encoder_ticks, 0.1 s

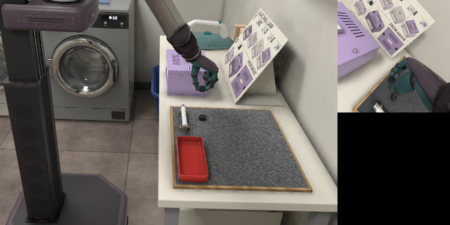R joints 50 71 39 105 18 -12 -80, 535 -62 100, 0 1 -100, 94 33 0, 17, tips 15 29 124, 23 61 125, 6 61 125, -10 43 56, -22 42 51. Torso joints 877. Base. Camera 369 -1260 685, 4 86 -50, 100 -1 5
2617,2856,2488,3247,2258,1911,1138,17,15,29,124,23,61,125,6,61,125,-10,43,56,-22,42,51,877,0,0,2048

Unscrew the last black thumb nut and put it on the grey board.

2623,2955,2501,3232,2304,1717,1201,2,18,50,117,22,51,122,6,53,122,-10,43,56,-21,41,51,878,0,0,2048
